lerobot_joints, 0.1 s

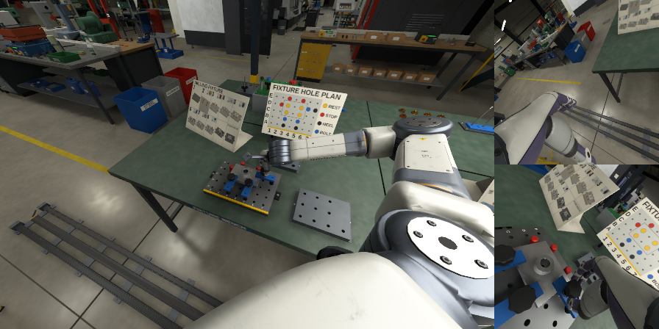R joints 78 69 -101 121 36 -69 90, 501 -326 957, -1 1 -100, 92 -39 -1, 26, tips 14 26 124, 23 68 125, 6 65 124, -10 43 56, -22 42 51. L joints -7 75 45 119 80 -95 18, 411 462 1217, 0 0 -100, -100 0 0, 96, tips 15 12 123, 21 -106 124, 4 -106 125, -13 -107 122, -28 -104 102. Torso joints 780. Base. Head -28 47. Camera 120 -39 1492, 61 -32 -73, -47 -88 0
{"right_j1.pos": 78.5, "right_j2.pos": 68.9, "right_j3.pos": -101.2, "right_j4.pos": 120.5, "right_j5.pos": 36.5, "right_j6.pos": -69.1, "right_j7.pos": 90.0, "right_grip.pos": 27, "right_thumb_x.pos": 13.7, "right_thumb_y.pos": 25.6, "right_thumb_z.pos": 123.9, "right_index_x.pos": 23.4, "right_index_y.pos": 68.3, "right_index_z.pos": 125.1, "right_middle_x.pos": 5.6, "right_middle_y.pos": 65.3, "right_middle_z.pos": 124.3, "right_ring_x.pos": -10.1, "right_ring_y.pos": 42.8, "right_ring_z.pos": 56.0, "right_little_x.pos": -21.9, "right_little_y.pos": 41.6, "right_little_z.pos": 50.7, "left_j1.pos": -6.7, "left_j2.pos": 74.9, "left_j3.pos": 44.6, "left_j4.pos": 118.7, "left_j5.pos": 80.4, "left_j6.pos": -95.2, "left_j7.pos": 17.6, "left_grip.pos": 100, "left_thumb_x.pos": 15.0, "left_thumb_y.pos": 12.0, "left_thumb_z.pos": 123.1, "left_index_x.pos": 21.1, "left_index_y.pos": -105.7, "left_index_z.pos": 124.2, "left_middle_x.pos": 4.0, "left_middle_y.pos": -106.2, "left_middle_z.pos": 125.3, "left_ring_x.pos": -12.6, "left_ring_y.pos": -106.9, "left_ring_z.pos": 121.5, "left_little_x.pos": -28.2, "left_little_y.pos": -104.4, "left_little_z.pos": 102.2, "t1.pos": 780.5, "forward.pos": 0.0, "left.pos": 0.0, "turn_left.pos": 0.0, "pan.pos": -27.8, "tilt.pos": 46.6}

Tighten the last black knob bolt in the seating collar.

{"right_j1.pos": 77.4, "right_j2.pos": 58.5, "right_j3.pos": -98.1, "right_j4.pos": 116.0, "right_j5.pos": 42.6, "right_j6.pos": -92.4, "right_j7.pos": 117.5, "right_grip.pos": 12, "right_thumb_x.pos": 21.6, "right_thumb_y.pos": 55.0, "right_thumb_z.pos": 113.4, "right_index_x.pos": 21.5, "right_index_y.pos": 53.0, "right_index_z.pos": 120.7, "right_middle_x.pos": 5.6, "right_middle_y.pos": 55.2, "right_middle_z.pos": 120.8, "right_ring_x.pos": -10.7, "right_ring_y.pos": 43.4, "right_ring_z.pos": 56.0, "right_little_x.pos": -21.3, "right_little_y.pos": 40.9, "right_little_z.pos": 51.3, "left_j1.pos": -6.7, "left_j2.pos": 75.0, "left_j3.pos": 44.5, "left_j4.pos": 118.3, "left_j5.pos": 80.4, "left_j6.pos": -94.9, "left_j7.pos": 17.5, "left_grip.pos": 100, "left_thumb_x.pos": 15.0, "left_thumb_y.pos": 11.9, "left_thumb_z.pos": 123.1, "left_index_x.pos": 21.1, "left_index_y.pos": -105.6, "left_index_z.pos": 124.2, "left_middle_x.pos": 4.0, "left_middle_y.pos": -106.2, "left_middle_z.pos": 125.3, "left_ring_x.pos": -12.6, "left_ring_y.pos": -106.9, "left_ring_z.pos": 121.5, "left_little_x.pos": -28.2, "left_little_y.pos": -104.4, "left_little_z.pos": 102.2, "t1.pos": 779.7, "forward.pos": 0.0, "left.pos": 0.1, "turn_left.pos": 0.0, "pan.pos": -27.7, "tilt.pos": 46.6}
